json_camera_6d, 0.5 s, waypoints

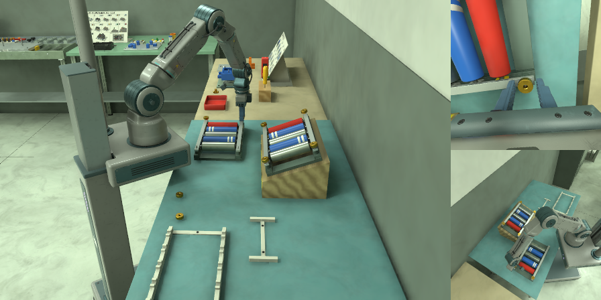R 79 -157 1878, 3 89 45, 14 -45 88, 36. Base. Camera 1637, -3 -89 -46
{"arm": {"position": [0.079, -0.157, 1.878], "rotation": [-0.990, -0.039, 0.138, 0.141, -0.453, 0.880], "gripper": 0.036}, "base": [0.000, 0.000, 0.000]}

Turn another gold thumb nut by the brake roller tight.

{"arm": {"position": [0.079, -0.158, 1.878], "rotation": [-0.964, 0.144, -0.225, -0.266, -0.435, 0.861], "gripper": 0.000}, "base": [0.000, 0.000, 0.000]}
